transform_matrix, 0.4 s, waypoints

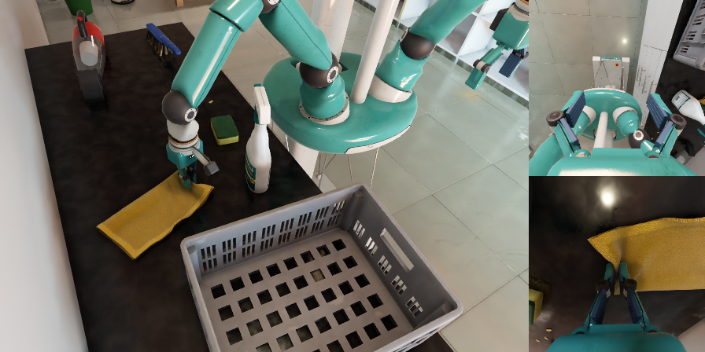R 157 -638 31, 0 -2 -100, 34 -94 2, 6. L 433 -69 345, 0 0 -100, 0 -100 0, 96. Camera 733 -787 715, -55 36 -75, 49 87 6
right matrix: 0.940 0.340 -0.002 0.157 0.340 -0.940 -0.019 -0.638 -0.008 0.017 -1.000 0.031; gripper: 0.006
left matrix: 1.000 0.001 0.001 0.433 0.001 -1.000 0.000 -0.069 0.001 0.000 -1.000 0.345; gripper: 0.096

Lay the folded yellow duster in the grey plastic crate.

right matrix: 0.953 0.303 0.003 0.184 0.296 -0.927 -0.229 -0.677 -0.067 0.219 -0.973 0.178; gripper: 0.001
left matrix: 1.000 0.001 0.001 0.433 0.001 -1.000 -0.001 -0.068 0.001 0.001 -1.000 0.345
